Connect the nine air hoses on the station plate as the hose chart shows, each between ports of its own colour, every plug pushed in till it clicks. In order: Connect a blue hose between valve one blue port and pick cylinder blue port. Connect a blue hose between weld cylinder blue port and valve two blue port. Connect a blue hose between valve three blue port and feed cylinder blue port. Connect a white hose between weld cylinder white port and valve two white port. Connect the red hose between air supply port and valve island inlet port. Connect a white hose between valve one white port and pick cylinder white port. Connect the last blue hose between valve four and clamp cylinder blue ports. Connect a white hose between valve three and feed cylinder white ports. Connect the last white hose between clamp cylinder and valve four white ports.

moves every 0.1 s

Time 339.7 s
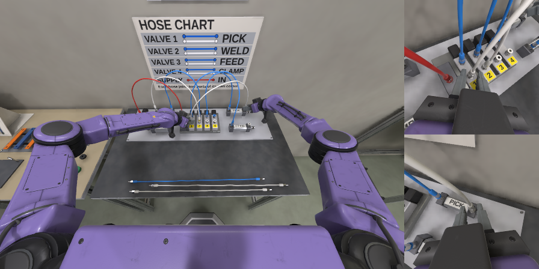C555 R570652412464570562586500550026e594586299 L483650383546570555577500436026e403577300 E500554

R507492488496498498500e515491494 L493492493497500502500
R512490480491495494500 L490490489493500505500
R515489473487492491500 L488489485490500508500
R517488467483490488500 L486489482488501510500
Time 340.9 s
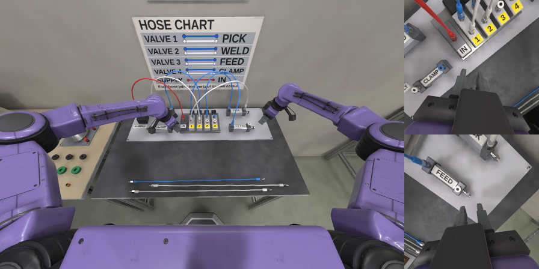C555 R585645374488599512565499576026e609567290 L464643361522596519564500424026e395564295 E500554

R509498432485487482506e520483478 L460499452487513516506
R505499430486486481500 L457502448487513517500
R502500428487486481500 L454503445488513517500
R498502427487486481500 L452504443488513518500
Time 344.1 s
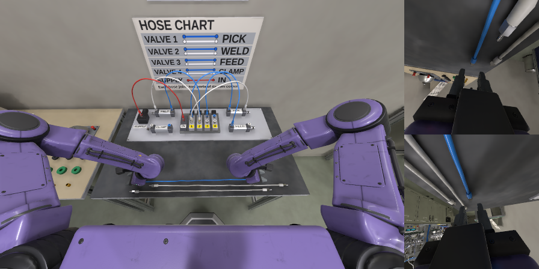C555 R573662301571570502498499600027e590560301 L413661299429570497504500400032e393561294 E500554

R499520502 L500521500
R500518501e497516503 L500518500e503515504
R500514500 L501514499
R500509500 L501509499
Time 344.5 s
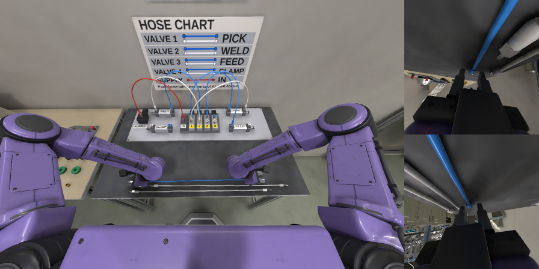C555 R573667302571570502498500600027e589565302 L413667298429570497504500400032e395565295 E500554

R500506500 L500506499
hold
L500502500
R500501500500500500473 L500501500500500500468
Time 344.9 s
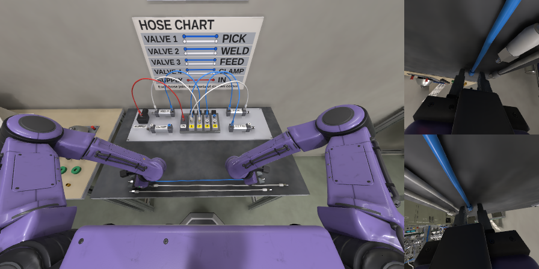C555 R573668302571570502498500600025e588566303 L413668298429570497504500400032e396567296 E500554

hold
hold
hold
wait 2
R499494502500501504500 L500494502500499498500
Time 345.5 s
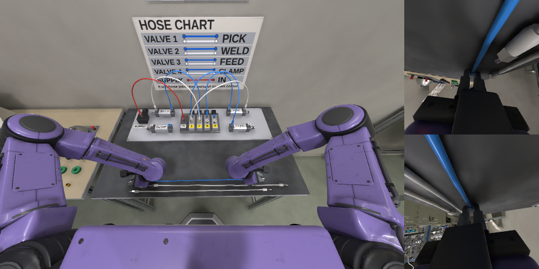C555 R573668302571570502498500600013e588566303 L413668298429570497504500400013e396567296 E500554

R499486502500503508500 L501486503500498496500
R498475503500507513500 L501474504501497494500
R497467503501509517500e547476468 L502466504501495492500e473476475
R495462506501511520500e551478461 L502461506501494490500e470477468
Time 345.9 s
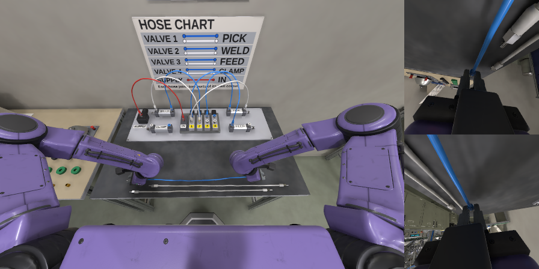C555 R572663302564577499502500600013e598560296 L413663299432573496507500400013e391561291 E500554

R493462510502512521500e549483458 L502461510501493488500e469480464
R490463515502512521500e541487460 L503463516502493487500e472484464
R487466519503513521500e533492465 L503465521502493487500e476489467
R484469524504513521500e525496471 L505468526502493486500
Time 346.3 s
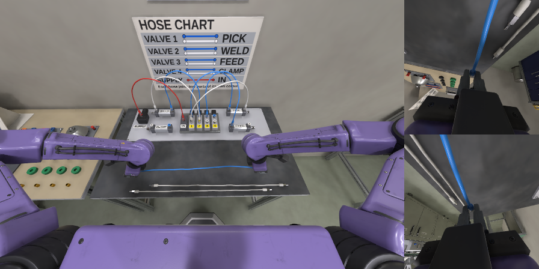C555 R569650307541591493518500598013e612555284 L414649304445583492515500401013e381556280 E500554

R481471528505513520500e518498478 L507470530503493485500
R478474533505513520500e512500485 L509474535503493485500
R475477538506513520500e506501492 L510478538504493484500
R472480542507513520500e502502498 L511481542504493484500
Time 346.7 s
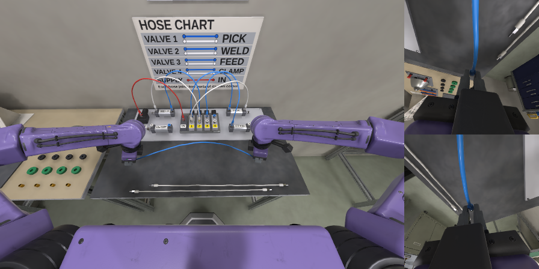C555 R562641317519598494532500595013e617555278 L417640314460591491523500403013e377555274 E500554

R471483546508514520500e498502503 L512484544505493484500
R469485548509514519500e496504507 L514486547505493483500
R468488551509514519500 L516489548506493483500
R467490553510514518500 L517491550507493483500
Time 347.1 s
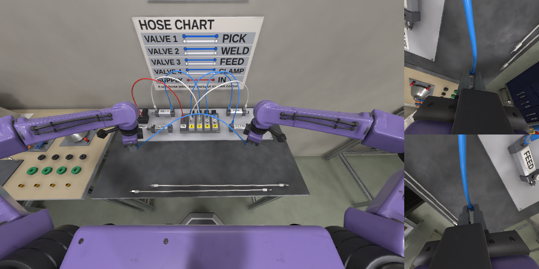C555 R552636332498600501547500589013e615555280 L421635329478597493531500405013e378555275 E500554

R467493554511514518500 L518494550507493483500
R467495555512514518500 L519496550508493482500
R467497555513514517500e488512516 L520499548508493482500
R468500554513514516500 L521501546509492482500
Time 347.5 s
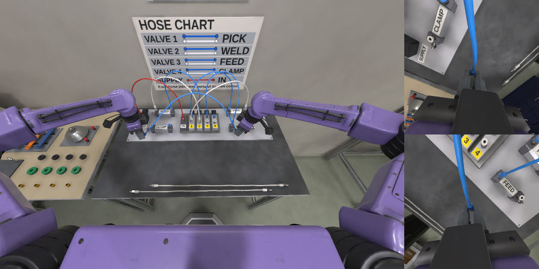C555 R543634347482597513558500581013e611557285 L426634343495600498537500407013e381556279 E500554

R469502554514514516500 L521502544509492482500e506513512
R471504552515514516500 L521504542509492482500e505514510
R473505551515514515500 L522506540510493482500e504516509
R475506548516514514500 L522508537511493482500e503515507
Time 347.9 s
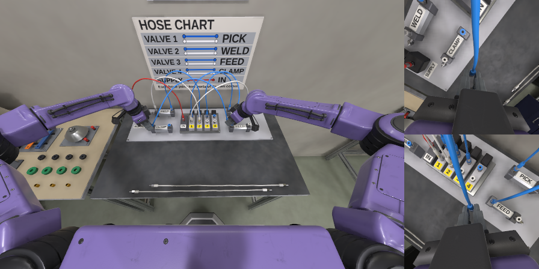C555 R532635367468589533572500570013e606562291 L434635358517598509546500411013e383560283 E500554

R476507546516514513500 L522509534511492483500e502518506
R478509542516515512500 L521510530511492482500e500518503
R480511539515515511500 L521511526512492482500e498520501
R482512535512515509500 L520512523513492482500
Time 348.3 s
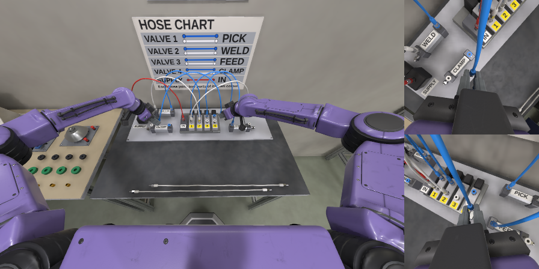C555 R525637382464577553582500557013e600565296 L441637369535591522554500416013e384565285 E500554

R483513531509515506500 L519513520513492482500
R485514527506515504500 L517515517514492482500
R488515523504515502500 L516516514514492482500
R491516518502512500500 L513516511512493485500
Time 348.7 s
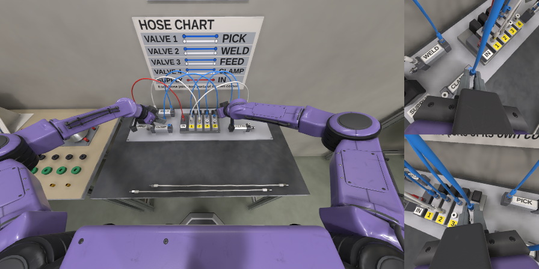C555 R520641392469570564591501542013e592570301 L447642375549578538561501421013e382571284 E500554

R494514513501509500500 L510515507509495489500
R496510508 L506511504505497494500
R498506503500503500500
L502502500501499499500
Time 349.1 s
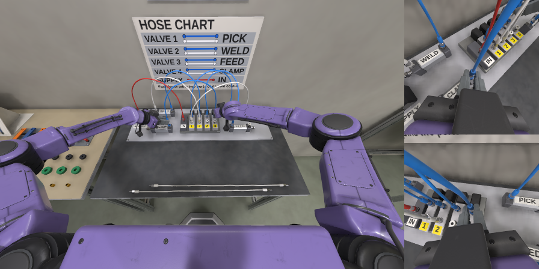C555 R519645395475570567594501535013e588573303 L449645377554570546565500424013e382576283 E500554

hold
hold
hold
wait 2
R500502500 L500502500
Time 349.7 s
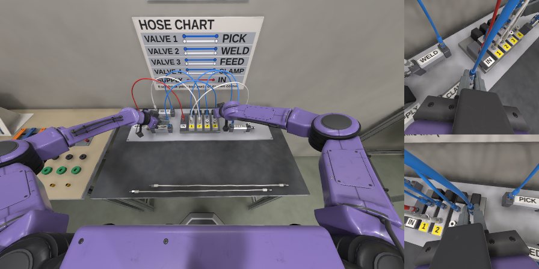C555 R519645395475570567594500534013e587574303 L449646377554570547565501424013e382576283 E500554

R499503500 L500504500500500499500
R499505500500499500500 L500506500
R499506500 L500506500
R500507499 L501507499
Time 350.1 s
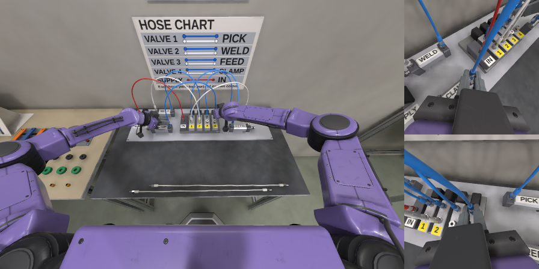C555 R518646395475570567594500535013e587574303 L449647378555569547565500424013e382577284 E500554

R500507499 L501507499
R500507499 L500507499
R500507500 L500507499
R500507500 L500507500
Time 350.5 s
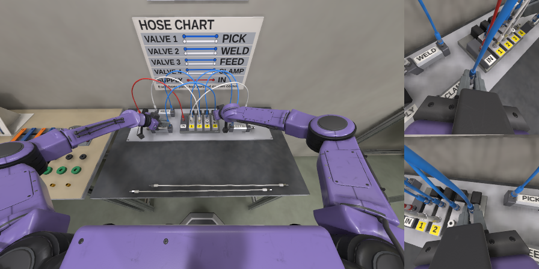C555 R518648395474570567594500535013e587576303 L450649378555569547565500424013e382578284 E500554

R500508500 L500508500
R500509500 L500509500
R500509501 L500510500
R500510500 L500510500
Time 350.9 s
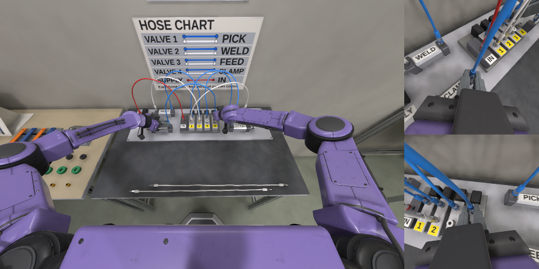C555 R518650396474569568594500535013e586577304 L449651378555568548565500424013e383579285 E500554

R500511500 L500511500
R500513500 L500513500
R500514501 L500514500
L500512500
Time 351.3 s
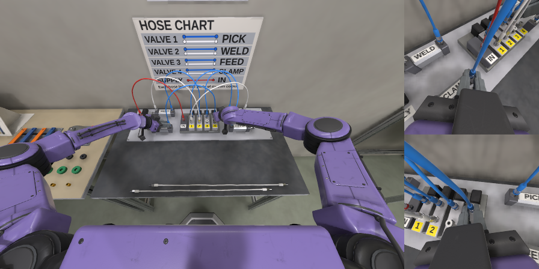C555 R518651396474568568594500535013e586578304 L449652378555568548565501424013e383580285 E500554

R500510500
hold
hold
R500506500 L500506500
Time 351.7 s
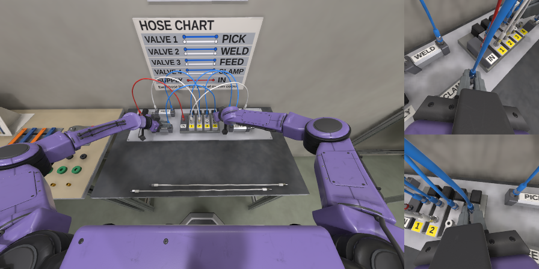C554 R518651396474568569594500535013e586578304 L449652378555568549565501424013e383580285 E500554

R500502500497500499515 L500502499497501501514
R500502500498500499513 L500501499497501501513
Re500501500
R500497500
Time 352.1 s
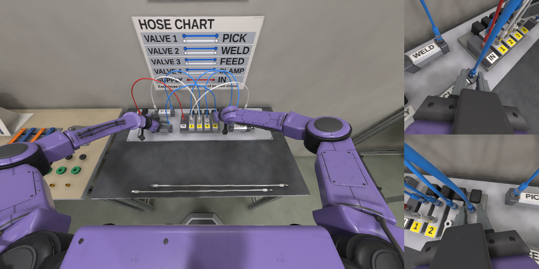C555 R518652395475569567594500535026e586577303 L450653377555569546565499424026e383579284 E500554

R501497497 L500497498500500501500
R503494494 L496494496499501502500
R505491489 L492491494497502504500
R508488483499500500500 L488489490493504508500
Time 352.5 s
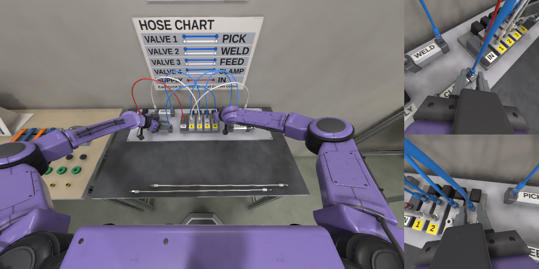C555 R519650394475569567594500535026e588577302 L449651376554571545564500423026e382578284 E500554

R510488476498499500500 L486488485490506512500e497484498
R514489470496497498500 L484488482488508516500
R516491467493494497500 L483490479488509517500
R519493465489490495500 L484491478488509517500
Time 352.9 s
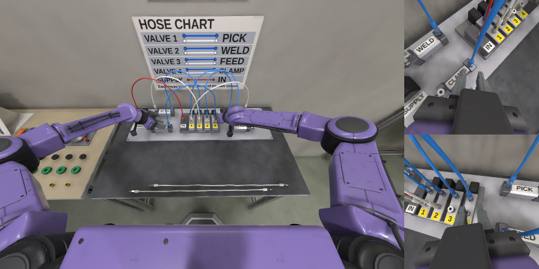C555 R522646387474571565593500537026e596572299 L444647372548581535559500419026e382572284 E500554

R521495464485488493500 L484494476489509516500
R523496462483486491500e518478487 L485495474490508516500
R525496459482485490500e520484485 L486496472491508515500
R529497455482484490500e522487483 L488496468491508516500e499488497
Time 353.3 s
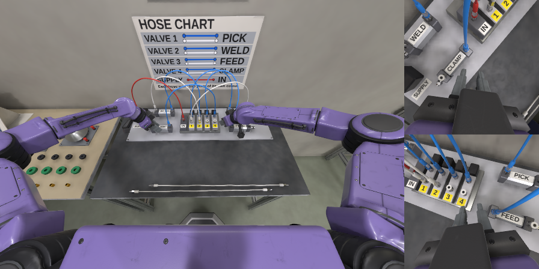C555 R530645373473584548587499550026e602565294 L439645363533592519550500414026e382567283 E500554

R532497452482484489500e522487481 L489497466491508516500
R535499449483484488500e522490480 L491498462491508516500
R538500448484484487500e522493479 L492499460492508516500
R541501446484484486500 L494500457492508516500
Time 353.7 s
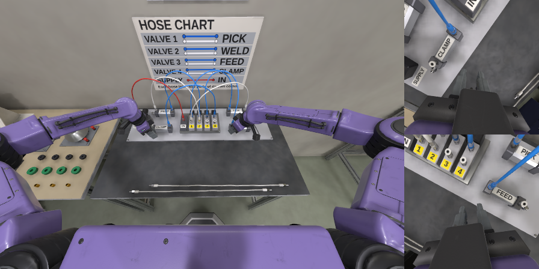C555 R541645357478594527576499564026e610562288 L436645352518598508542500409026e381563281 E500554

R544501445484484486506 L495501454493508516506
R546502444485485485500 L497501452493508516500
R548503443486485485500 L499502451493508516500
R548504443486485484500e520500472 L500503450493508517500e501491500
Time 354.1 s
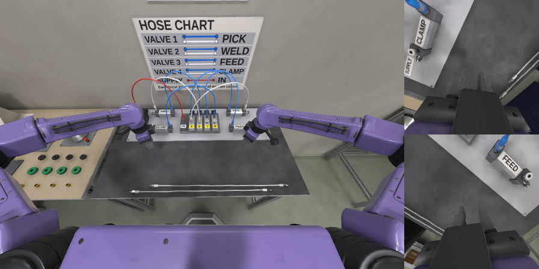C555 R555645339490599509564499577032e617560279 L434645337501600500534500406032e380560280 E500554

R549506444487484483500 L501505450494508517500
R550507445488484482500 L502506450494508517500
R550508447489484482500 L504507452495508517500
R548509450489485481500 L505508453495508517500
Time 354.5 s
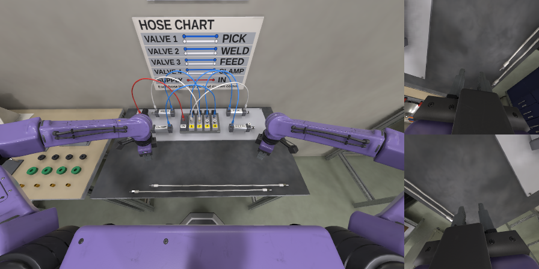C555 R571647321508600496550499587032e624561270 L435647321482598495526500403032e382556281 E500554

R546510452490485481500 L505509455495508517500e522490521
R543510456491485481500 L505509458496508517500e527491524
R541511460492485480500 L506510461496508517500e532493528
R537511464493485480500 L506511464497508517500e540494531
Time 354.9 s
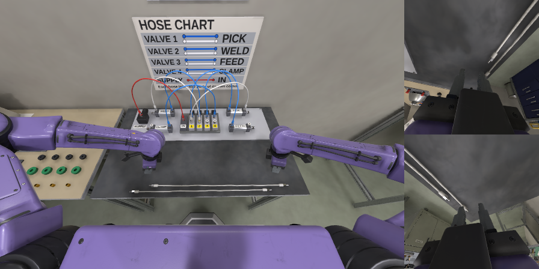C555 R586650307529595490535499594032e627563262 L437650307463593494517500401032e390553289 E500554

R533512468494484480500 L506512468497508517500e545497532
R528513473495484480500 L505513473498508517500e550501532
R523514478495484479500e495503514 L505513477498507517500e551505530
R518514484496485479500 L504514483498507517500
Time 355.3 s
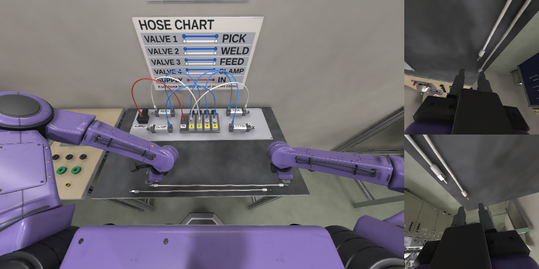C555 R595654297551586491518499598032e628565262 L438654298445584496508500400032e405553299 E500554

R513515489497485480500 L503515488499507516500
R508513493499487483500 L502514492499507514500
R505511496499490486500 L502511495500506511500
R502507498500494492500 L501507497
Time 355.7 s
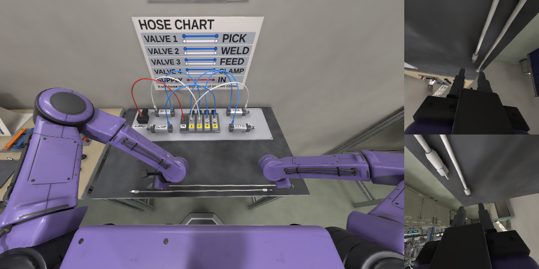C555 R599659294568573498503500600032e622565272 L439658294432573499501500400032e421556305 E500554

R500503499500497496500 L501504498500502503500
hold
hold
L500500500
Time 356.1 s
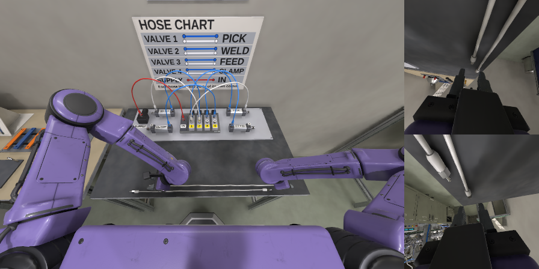C555 R599659294571571500500500600032e621565275 L439659294430571501499500400032e424557306 E500554

hold
R500504499 L500503501500499501493
R499510499 L499509502500498501500
R499516498 L499515503
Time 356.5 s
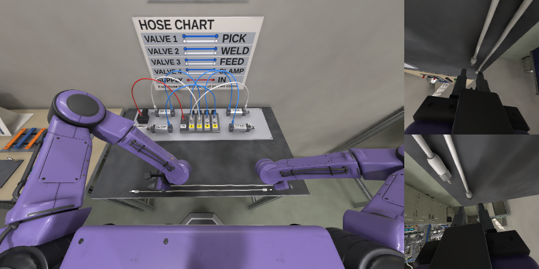C555 R599661294571571500500500600032e620565276 L439661294429571500500500400025e424558307 E500554

R499520499 L499519503e502518503
R499520500 L499519502500499500500e501517503
R499516500e495511507 L500516501e501516502
R500511500 L500511500
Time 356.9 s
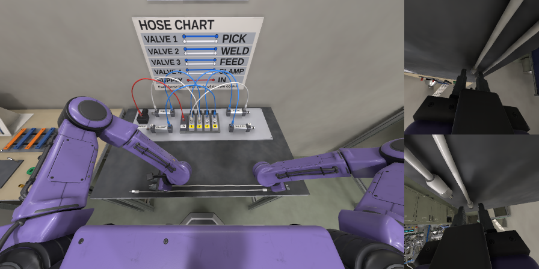C555 R599667293571570500500500600032e618568280 L439667295429570499501500400025e425563307 E500554

R500507499500500500500 L500507500500500500500
R500504500 L500504500
hold
R500502500
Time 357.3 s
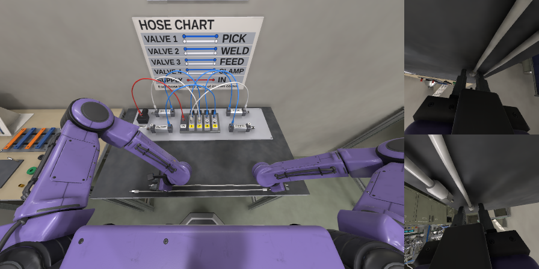C555 R599668294571570500500500600032e617570281 L439668295429570499501500400025e425565308 E500554

hold
R500502500500500500468 L500501500500500500475
hold
hold
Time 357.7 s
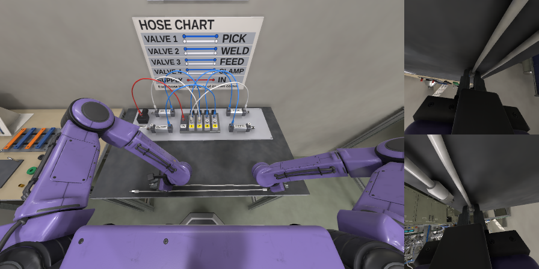C555 R599668294572570500500500600013e617570281 L439668295429570499501500400013e426565308 E500554

hold
R501502500500500501500
hold
hold
hold
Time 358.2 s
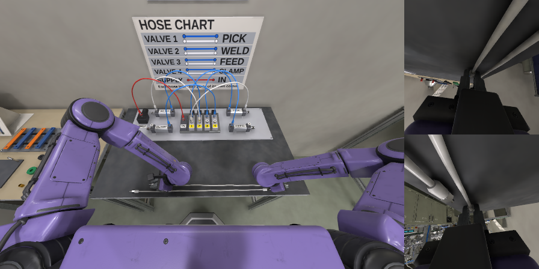C555 R599668294571570500500500600013e618570281 L439667295429570499501500400013e426565308 E500554

R501495501500501502500 L500494501500498496500
R501487502500503504500 L501486502500496492500
R500474503500505506500 L502475503501493487500
R499465504500506508500e521486465 L504467504501491483500e448471479
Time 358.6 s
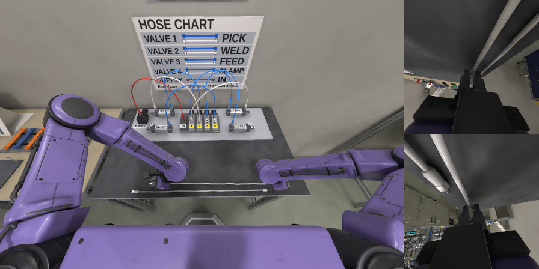C555 R599663294568574498503500600013e620567276 L440663295436577496506500400013e420561306 E500554

R497461507501507510500e522489460 L507463507502489480500e444472473
R496461512501508511500e520493459 L511462512503488479500e446476470
R496463518501509512500 L517463518503488479500e454481470
R496466523501509514500 L521466523504488480500e462487473
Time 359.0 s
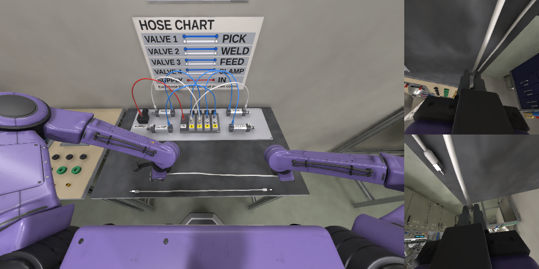C555 R598651298557582493512500599013e627565264 L444651300456590491519500402013e402552297 E500554

R496469529502509515500 L525468528505488480500e470492477
R495471533503509515500 L528471532506487480500e477496482
R494474538503509515500 L532474537506487480500e485499488
R492477542504510516500 L535477541507487480500e492502494
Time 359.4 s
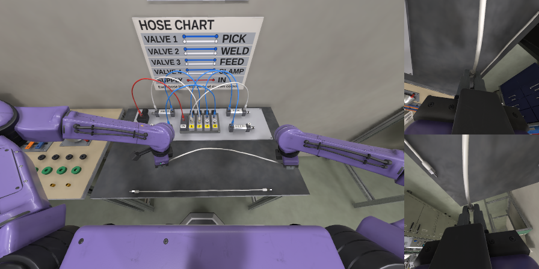C555 R596642309542590490523500597013e629563259 L453641310478597492533500406013e394550291 E500554

R491480546504510516500 L538480546508486480500e497504499
R490483549505510517500 L540483550509486481500e503505504
R488486551506509517500 L542486553510486481500e507507508
R487489553506509517500 L544489554510487481500e510509511
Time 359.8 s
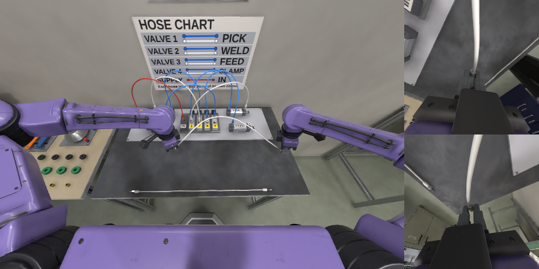C555 R593636325523597491533500594013e627560263 L466636326500600500547500412013e395551292 E500554

R486492554507509517500 L544491555511487482500e513510513
R485495554508510517500 L544494556512486482500e516512515
R484497554509510517500 L543497555513486483500e518512515
R484498553509510518500 L543499555514486483500e519513515
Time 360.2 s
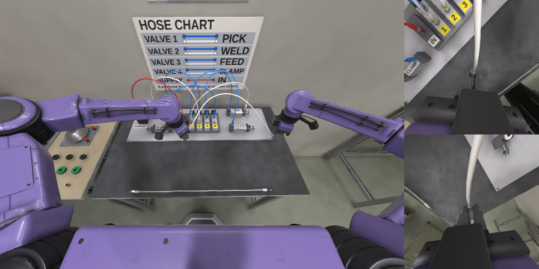C555 R588635342504600498544500590013e623558270 L480634344518597514560500420013e400555296 E500554

R484501550510510518500 L541501553514486484500e519513514
R484503547510510517500 L539502551515486484500e520514514
R483505544511510517500 L535504549515486485500
R483506542511510517500 L532506546516486485500
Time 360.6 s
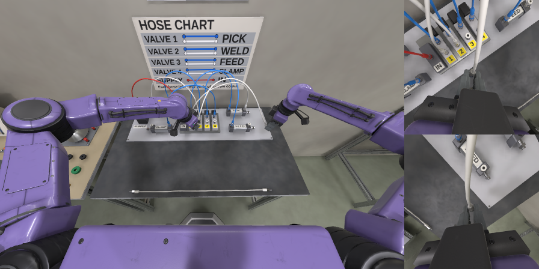C555 R582636358485599509553500585013e619560276 L492635360530590532572500431013e406559301 E500554

R483508538512510517500 L529507543516486486500
R484510534512510517500 L526508539517486487500e519517510
R485511530513510517500 L522509535516486488500
R486512526514510516500 L519511531515486490500
